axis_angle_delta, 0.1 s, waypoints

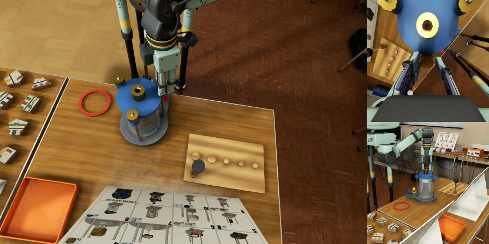R 546 87 987, 0 0 -100, -87 -49 -1, 37. Base. Camera 883 134 1457, -43 4 -90, -8 99 8

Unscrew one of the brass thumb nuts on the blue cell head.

position: 0.1 0.0 -0.1; rotation: 0.00 0.00 -1.00 38.3; gripper: 4.2
base: 0.0 0.0 0.0
